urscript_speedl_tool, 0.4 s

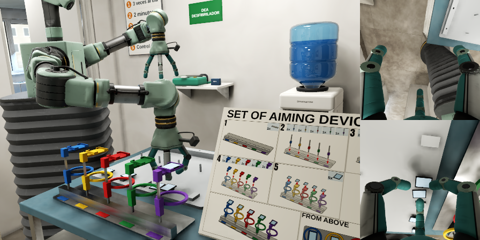R -52 355 873, 0 100 0, -87 0 -49, 42, tips 0 -29 133, 25 14 133, -25 14 132. L -91 100 1436, 0 100 0, 6 0 -100, 142, tips 0 82 147, 71 -41 147, -71 -41 147. Base. Camera 407, -1 21 98, 100 6 0

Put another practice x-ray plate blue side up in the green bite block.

speedl(in_tool([-0.001, -0.002, -0.001, 0.00, 0.01, 1.18]), a=5) # right
rq_move(180) # right
set_thumb([0.000, 0.000, 0.000]) # right
set_index([0.000, 0.000, 0.000]) # right
set_middle([0.000, 0.000, 0.000]) # right
speedl(in_tool([0.000, 0.000, 0.000, 0.00, 0.00, 0.00]), a=5) # left
rq_move(0) # left
set_thumb([0.000, 0.000, 0.000]) # left
set_index([0.000, 0.000, 0.000]) # left
set_middle([0.000, 0.000, 0.000]) # left
set_base([0.000, 0.000, 0.000])
